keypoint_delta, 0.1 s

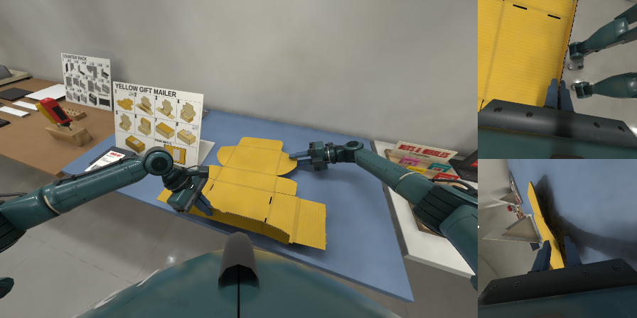R 225 501 499, -83 47 29, 44 88 -16, 26. L -89 470 253, 50 85 -17, -33 0 -94, 3. Base. Head 0 45. Camera 540, 0 71 71, 100 0 0

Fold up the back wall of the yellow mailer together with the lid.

R487502504502504499498496501 L499501500504499504501499495 B500500500 E499500
